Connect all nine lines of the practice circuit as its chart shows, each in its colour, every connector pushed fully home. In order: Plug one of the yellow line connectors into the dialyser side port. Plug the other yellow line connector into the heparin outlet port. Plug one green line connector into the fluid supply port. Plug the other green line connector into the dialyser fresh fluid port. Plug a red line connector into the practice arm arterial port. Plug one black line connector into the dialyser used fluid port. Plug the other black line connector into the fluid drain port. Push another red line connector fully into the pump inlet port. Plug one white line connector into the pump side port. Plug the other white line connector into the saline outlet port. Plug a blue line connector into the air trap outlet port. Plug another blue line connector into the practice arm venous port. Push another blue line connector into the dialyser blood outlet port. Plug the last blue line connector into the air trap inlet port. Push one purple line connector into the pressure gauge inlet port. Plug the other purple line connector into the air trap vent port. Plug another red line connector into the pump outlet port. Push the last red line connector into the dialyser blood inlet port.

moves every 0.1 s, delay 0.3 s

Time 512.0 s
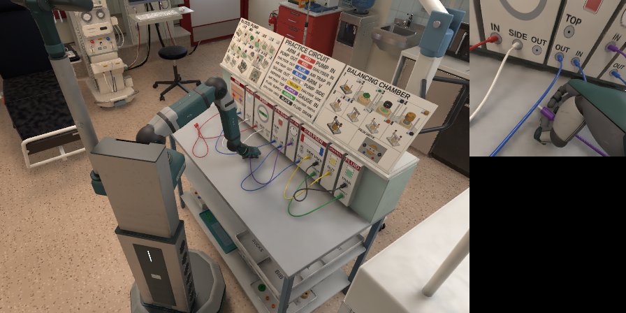C540 R521787585493592538598499521013t518527606i518566608m506543574e479656541

Ri500496501
Rt499498501i500496501
Rt499496500i500495500
Ri500495500
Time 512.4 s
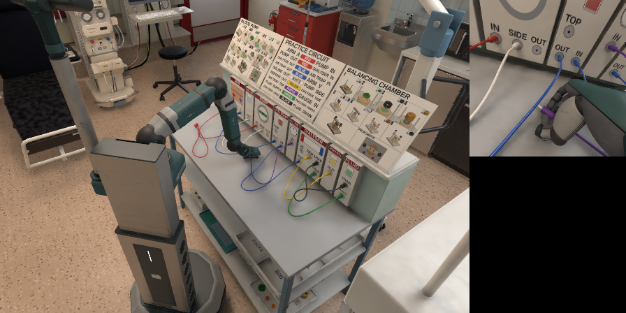C540 R521787585493592538598499521005t518532606i518560608m507543574e479656540

Ri501495500
Rt500499501i501496500
Rt500501501i500500499
Rt500504499i500498498m500500497
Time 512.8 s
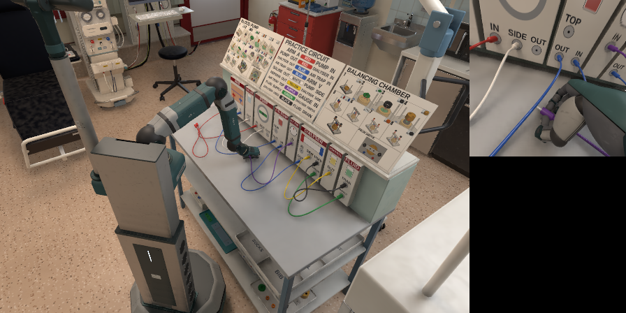C540 R521787585493592538598499521006t518529605i519556608m507543574e479656540

R499503500t500507498i500495497
Ri501494497m500500497
Rt500506498i501493497m500500497
Rm500500497
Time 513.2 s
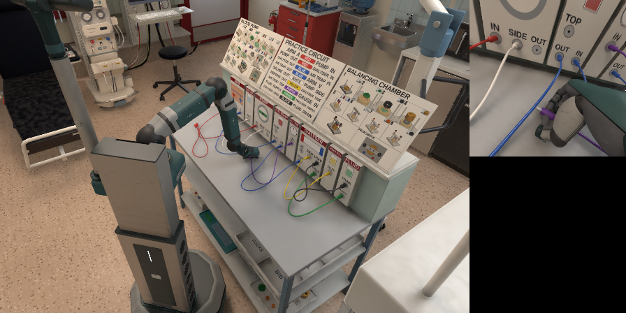C540 R521788585493592538598499521002t518532605i519555607m507544572e479656541

Rt500504498m500500497
R500503500502502501500m500500497
R500503500505505501500
R499504500509508502500m500500497
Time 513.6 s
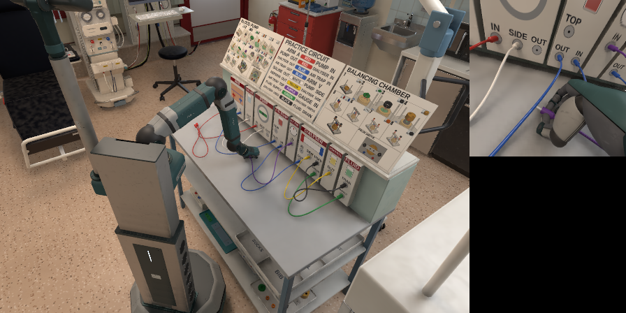C540 R521787585493592538598499521001t518533606i519556607m507544569e479656541

R499505500511510502500
R499505500512510502500m500500497
R499505500511509501500
R499505500508506501500
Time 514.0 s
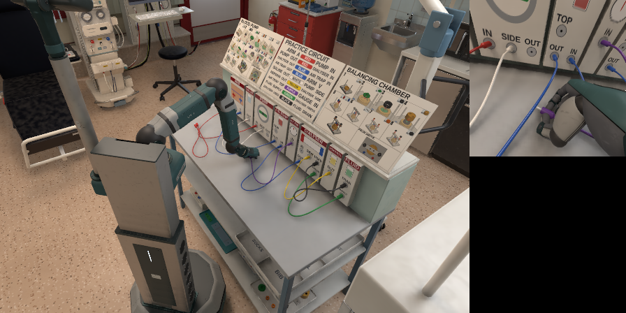C540 R521787585496587549599499510001t518534606i519556607m507544566e480658541

R499505500504503501500m500501499
hold
hold
Rt500505497i502489495
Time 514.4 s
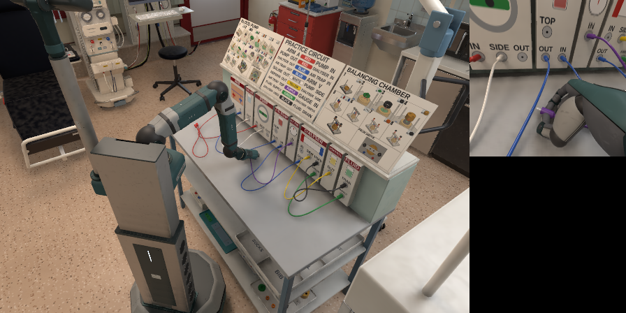C540 R521787586500580560600499501001t518534606i519556607m507544564e481661541

Rt500512493i503484491m500500501
Rt501515491i504481488
Ri504482488m499500500
Rm500500499
hold
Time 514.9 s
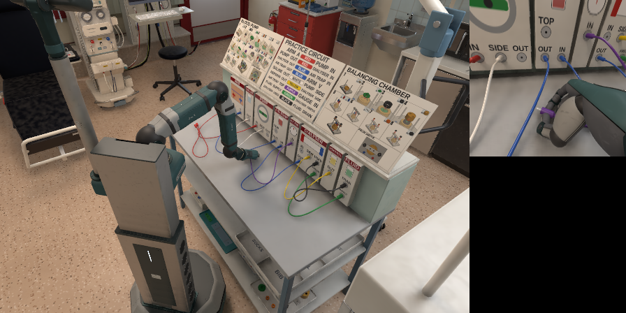C540 R521787586500580560600499501001t518534606i519556607m507545564e481661541

R499503500
R499498497503502500500
R499491495506503498500
R501480494509506498500
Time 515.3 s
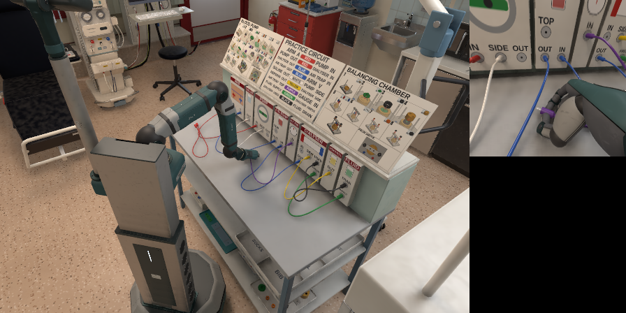C540 R521787586500580560600499501001t518534606i519556607m507545563e481661541

R502471493511508500500t501511493i504484490m500501499
R503468493512510504500t500507496i502487493
R504468495512511507500t500506496i502488494
R506470497511511510500i502489494
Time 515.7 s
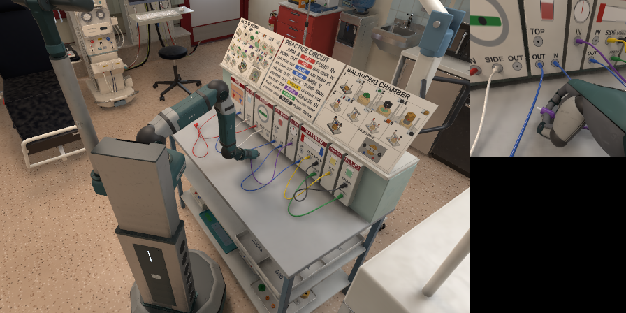C540 R522777583507571570600499491001t518534606i519556608m507545562e480657539

R506473499509511512500t500504497i499490494
R506476500508511514500
R507479500507511514500t502504496
R507480501507511514500
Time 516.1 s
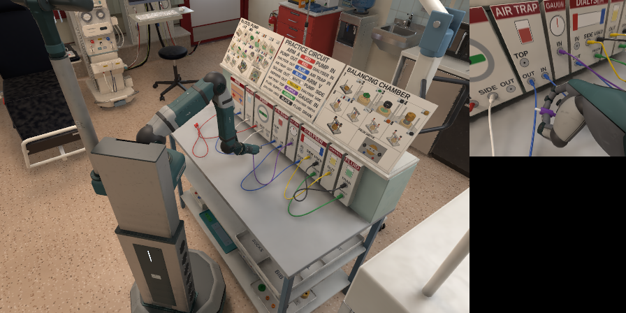C540 R524766582509562578596514478002t517534606i523556608m507546562e477646535

R508481503506511514500m500500501
R509483504505511514500
R510485506504512514500
R512488508504512515500
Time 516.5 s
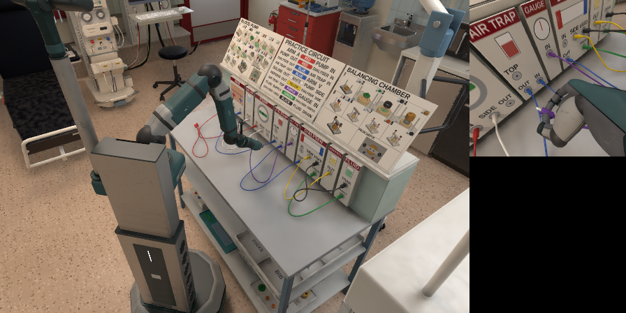C540 R527757583510556582586536465002t518534606i519556608m507546562e473637532

R514491510502512515500t500506496i502489494
R519495513500511515500t501508495i503487492
R524499516499510515500t501510494i503486491
R529504519496509515500t501511493i503484490
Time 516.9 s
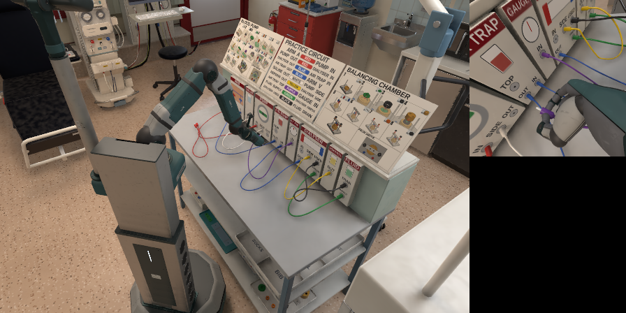C540 R533751587513554583566558452002t518534606i519556608m507546563e470632530

R531507520494506514500t501513492i504483488
R527506516494503511500t501515491i504481487
R520504511495501507500
R511502505t502515490
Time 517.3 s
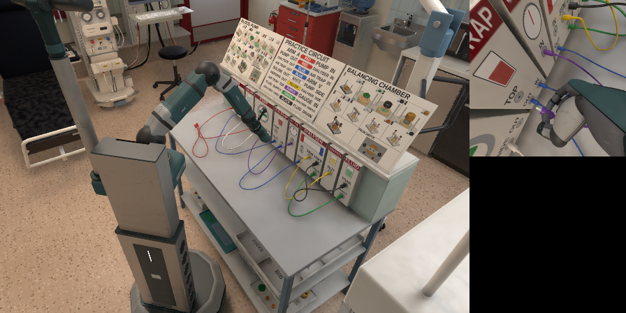C540 R544753595511560579549566443002t518534606i519556608m507546563e474639533

R503501501499500501500
Rt502514491i504483488
Rt501510494i503486491m500500499
Rt500505496i502490494
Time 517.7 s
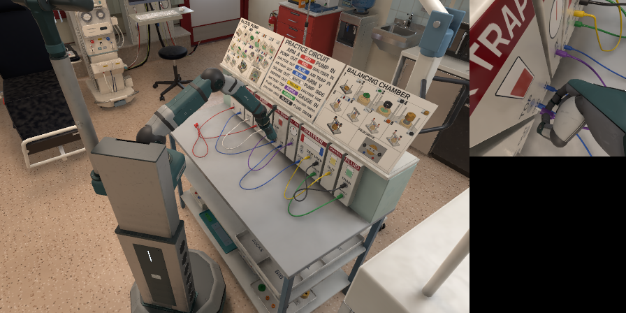C540 R549754597508565576544566439002t518534606i519556608m507546563e476644535

R502500501
R503499501
R503499501
R503499501
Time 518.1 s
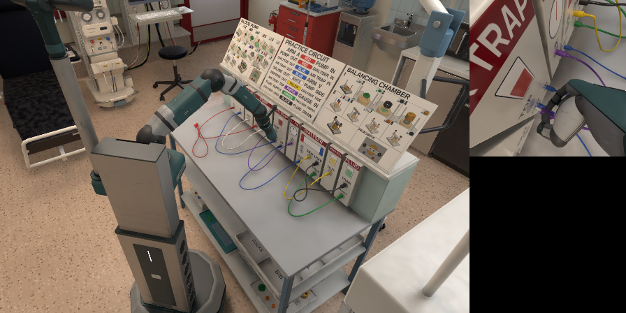C540 R549754598508565576544566439002t518534606i519556608m507546562e477644535

R503499502
R503499503
R504499503
R504499503
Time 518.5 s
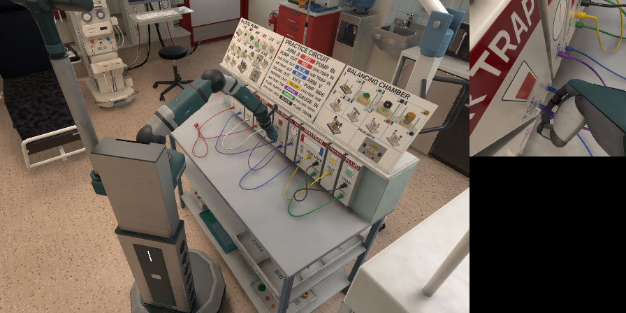C540 R550754598508565576544566439002t518534606i519556608m507546562e477645535

hold
hold
Rt501507496i503488493m500500501
Rt501509494i503486491
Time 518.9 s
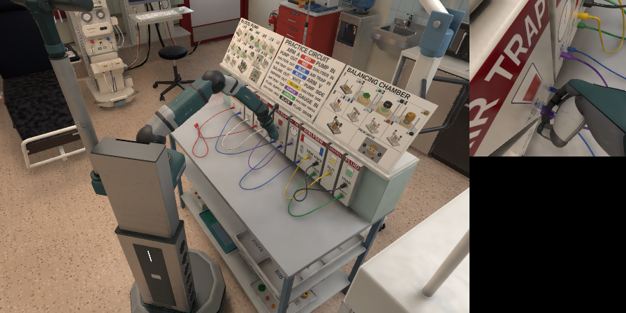C540 R552754599508565576544566439002t518534606i519556608m507546562e477646535

Rt502511492i504484489
R502499501t502513492i504482488
R503498501t502515490i505481486
R504496502
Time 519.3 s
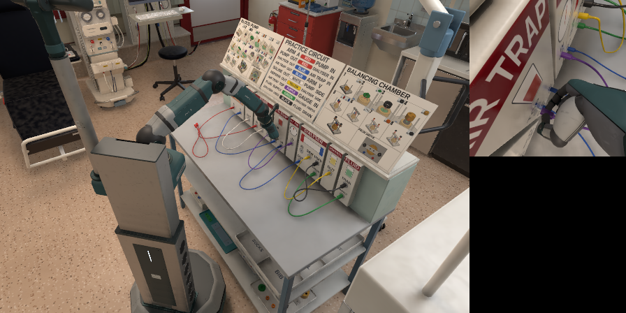C540 R552754599508565576544566439002t518534606i519556608m507546563e477646535

R505495503
R506495505i504481487
R506495506
R507495506
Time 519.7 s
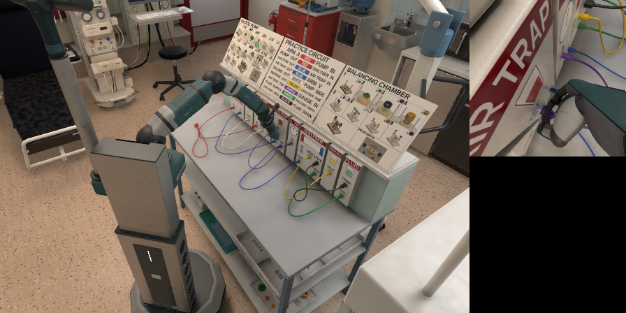C540 R552753600507565576543566439002t517534606i518556608m507546563e478646535

R507496506
R506496505
hold
hold
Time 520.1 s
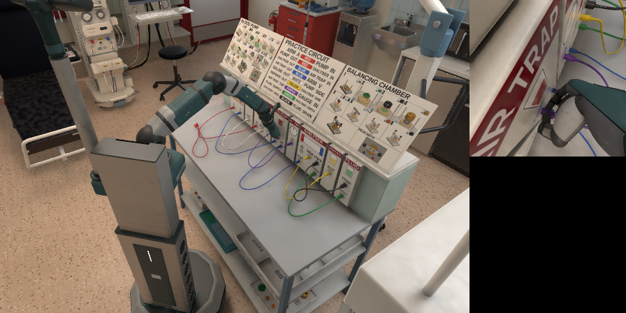C540 R554753600507565575543566439001t517535606i518556609m507546563e478647536

R503496503t501508496i502488493
R501496503500500500500t500501500i500498500
R501496502t500498500i499501500
R500497502t500496500i497503499
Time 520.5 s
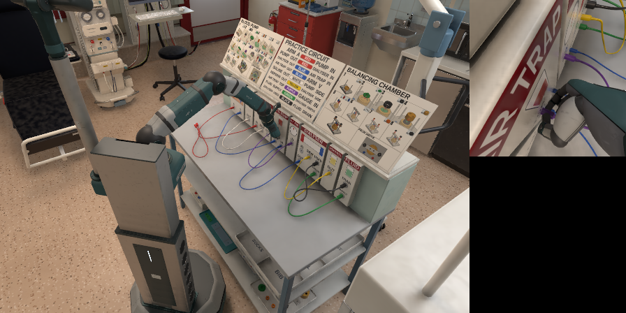C540 R553753600508565576543566439002t517535606i521557610m507546563e478647536

R498499501t499490500i498509498m500499502
Rt500492501i498511497m500498506
R499500499t500496500i498510497m500498507
Ri499503499m500499507
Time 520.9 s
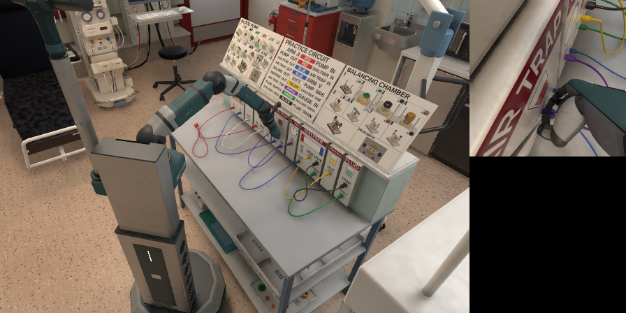C540 R553752601508565576543566439009t517530606i518562610m507545563e478647536

Ri500499500m500500506
hold
R499499499t499493501i499506500
R497496494t497486508i498515509
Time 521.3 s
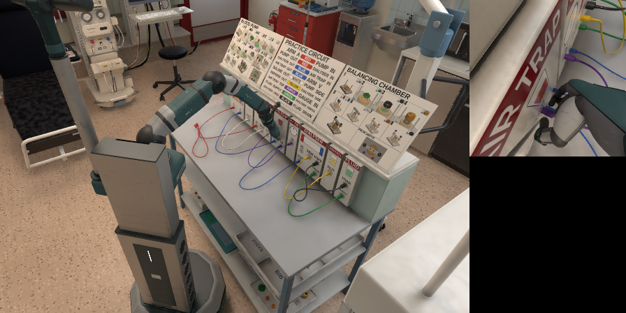C540 R553752601507565576543566439015t517526606i517569607m507543573e478647536

R494492487500501500500t497485509
R486488483
R477486480
R469485475500499499500
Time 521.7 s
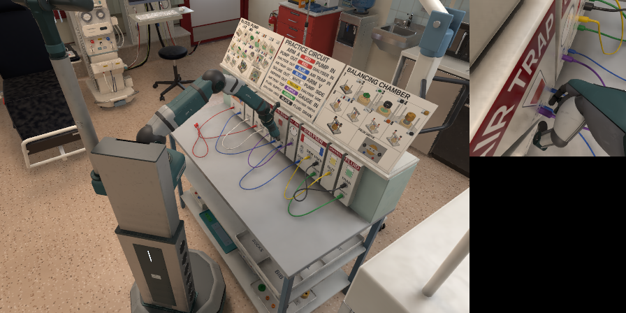C540 R551750597508565576542566438036t514513614i515583616m507544574e477644534

R465485470499496498500
R470487463497492496500t501500500
R479491458495489494500
R488496458494487493500
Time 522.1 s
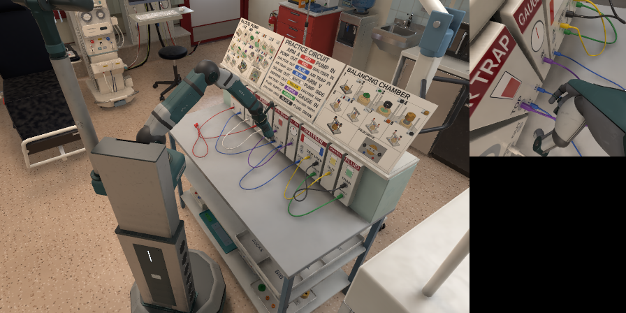C540 R538744585507565575547565440039t514510615i515584616m507544574e470630528

R494498460493486492500
R498499460492486492500
R499499460492486491500
R499499459492487491500
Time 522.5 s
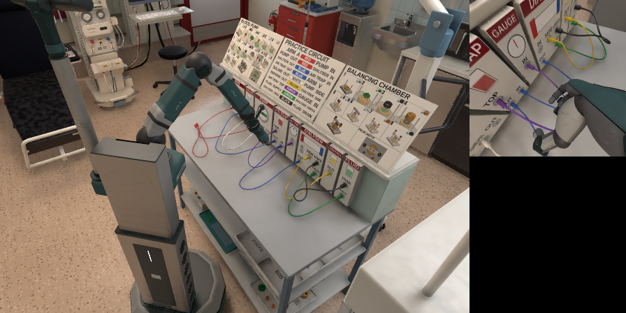C540 R533742568501571570565553445039t515510615i515584616m507544574e465622519

R498500459491488492500
R498500459490488492500
R498500459490488492500
R498500461490489493500
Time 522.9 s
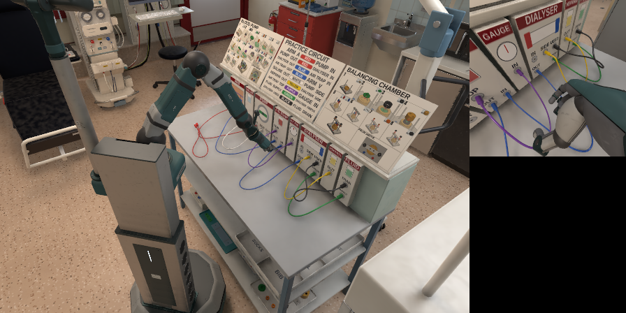C540 R532742550498580560580537453039t515510615i515584616m507544574e464618511

R498501465491490494500
R500501478494494496500
hold
hold
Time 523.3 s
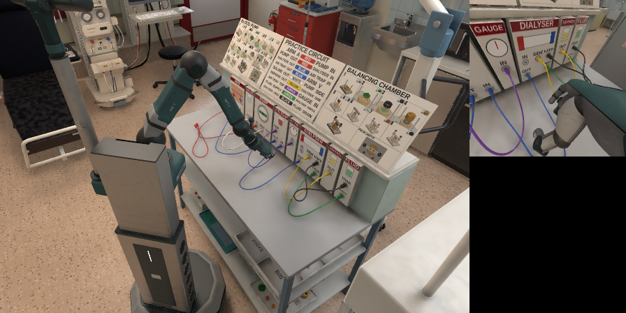C540 R531742536498587549589523462039t515510615i515584616m507544574e463615505

R500500499
hold
B500500506
B500500516
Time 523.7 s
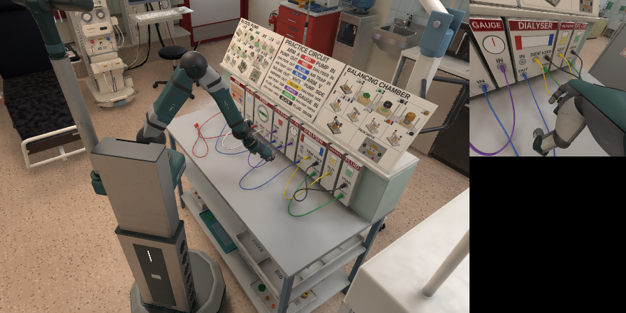C540 R532743534499588548590522463039t515510615i515584616m507544574e463615504

B500500529
R499500501 B500500541
B500500551
B500500560
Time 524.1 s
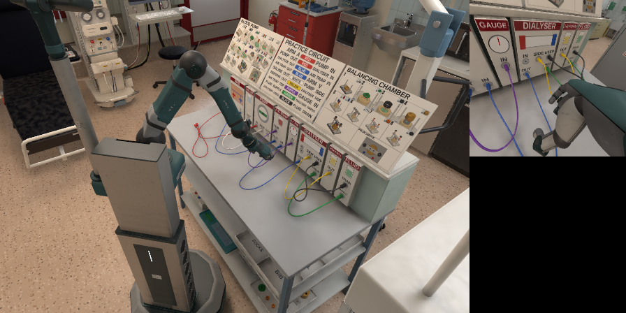C540 R529743539497588548592522467039t515510615i515584616m507544574e462615506

B500500567
R500500501 B500500573
B500500577
B500500579
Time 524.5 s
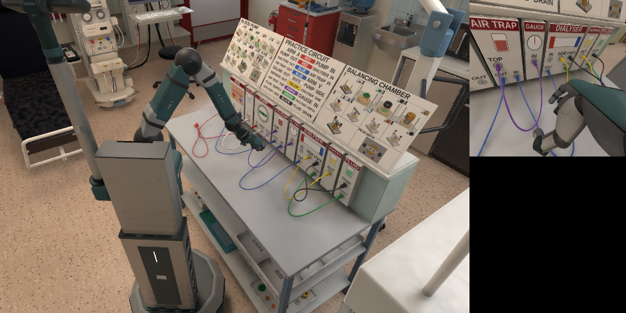C540 R516743558489588547596522483039t515510615i515584616m507544574e456615514

B500500579
B500500577
B500500573
B500500567
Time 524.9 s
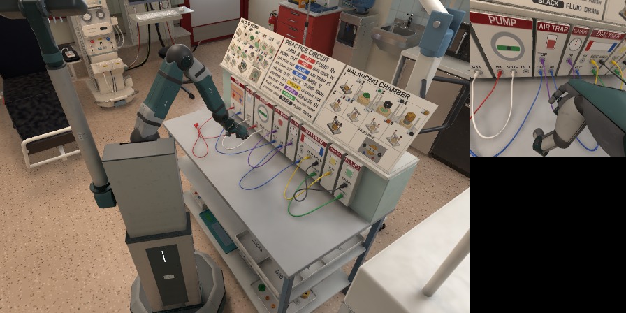C540 R494743579478588543597522505039t515510615i515584616m507544574e446615522

B500500560
B500500552
B500500542
R500500500 B500500531
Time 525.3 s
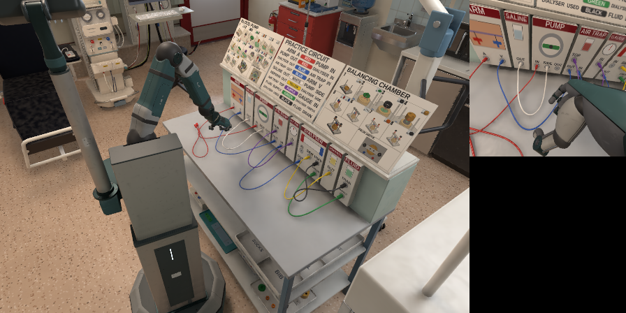C540 R469743594469588537594522527039t515510615i515584616m507544574e436615528

B500500519
R501500499 B501500507
B507500501
B517500499
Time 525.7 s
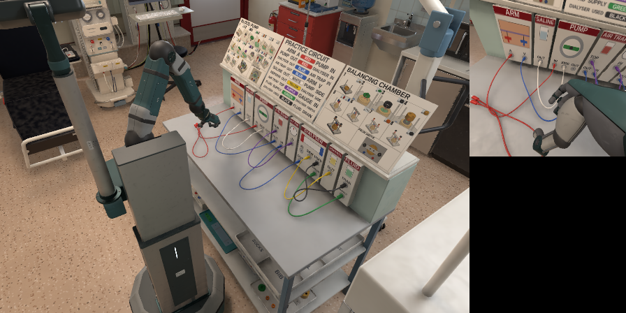C540 R460743598466588534591522534039t515510615i515584616m507544574e431615530

R499500502 B529500499
B539500500
B549500500
B556500500
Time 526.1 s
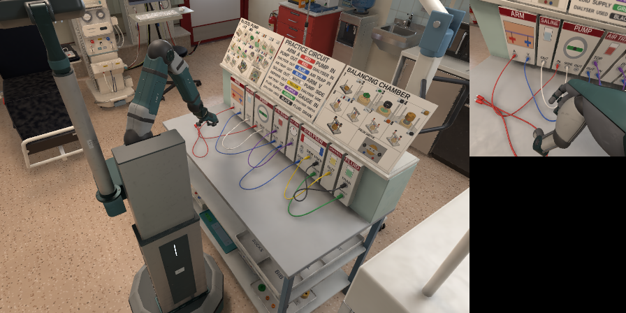C540 R457743603466588534591522534039t515510615i515584616m507544574e427615535

B562500500
B566500500
B568500500
B567500500
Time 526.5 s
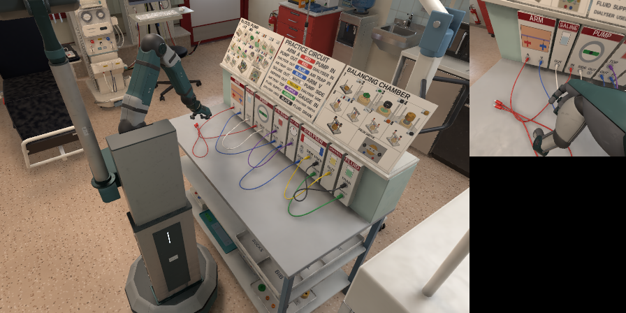C540 R444743623466588534591522534039t515510615i515584616m507544574e415615555

B564500500
B559500500
B553500500
B545500500
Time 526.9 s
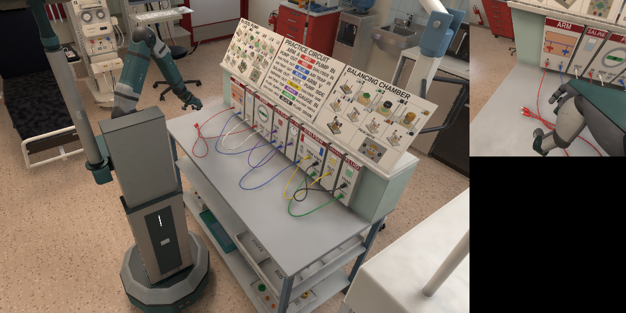C540 R429743648467588534591522534039t515510615i515584616m507544574e400615579

B535500500
B524500500
B512500500
B504500497
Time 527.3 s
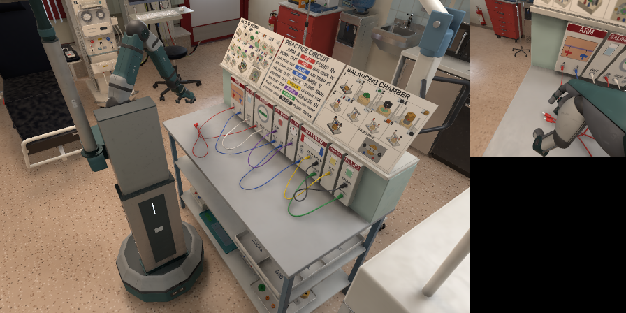C540 R419743665467588534591522534039t515510615i515584616m507544574e390615596

B500500489
B499500476
B499500464
R501500500 B500500453
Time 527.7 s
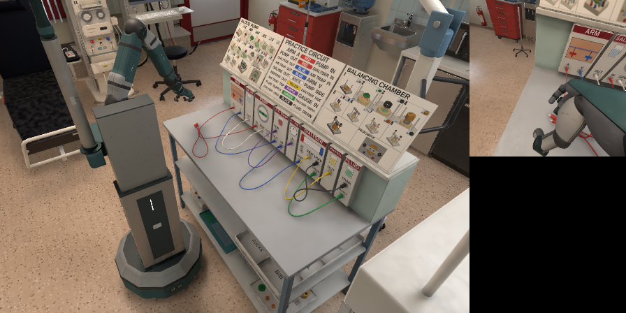C540 R419743666467588535592522533039t515510615i515584616m507544574e389615598

B500500444
B500500436
R500500500500500500500 B500500430
R501500499 B500500425
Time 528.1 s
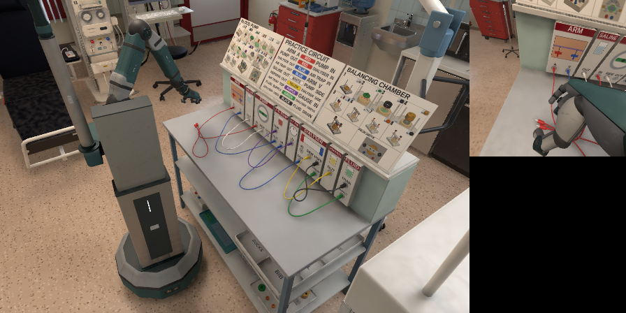C540 R438743658473588539596522519039t515510615i515584616m507544574e396615596

B500500422
B500500420
B500500421
B500500424
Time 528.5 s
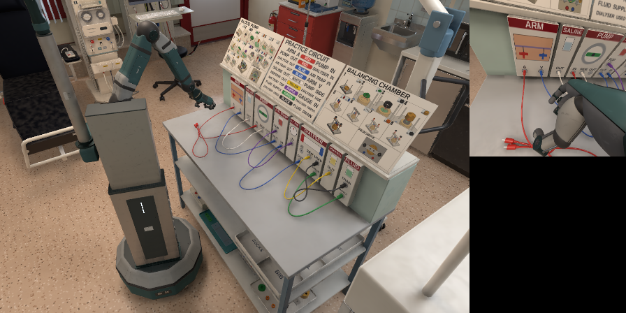C540 R459743643481588544598521499039t515510615i515584616m507544574e406615589

B500500429
B500500434
R500500500 B500500441
B500500451
